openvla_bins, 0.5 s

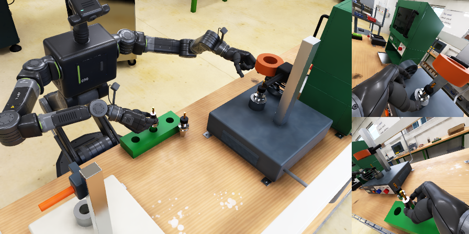R -90 4 1241, 61 -2 79, 69 51 -52, 7, tips 16 31 124, 16 62 125, 6 45 63, -10 43 56, -22 42 50. L 312 -188 1311, 35 89 -28, -91 25 -32, 45, tips 16 -5 125, 15 -88 126, 7 -43 74, -10 -40 66, -21 -39 59. Camera 962, 6 -73 -68

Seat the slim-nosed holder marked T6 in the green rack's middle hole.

127 136 135 128 128 128 0 128 128 128 128 128 128 128 128 128 128 128 128 128 128 128 128 128 128 128 128 128 120 128 128 128 128 128 128 128 128 128 128 128 128 128 128 128
